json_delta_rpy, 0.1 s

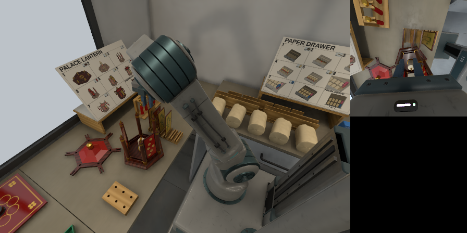R 494 -115 1035, 0 1 -100, -99 -17 0, 23. Base. Camera 101 339 1525, 34 -63 -70, -87 -49 1

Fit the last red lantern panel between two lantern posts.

{"arm": {"position": {"x": -2.9, "y": -13.9, "z": -6.6}, "rotation": {"roll": -0.5, "pitch": 0.2, "yaw": -2.6}}}
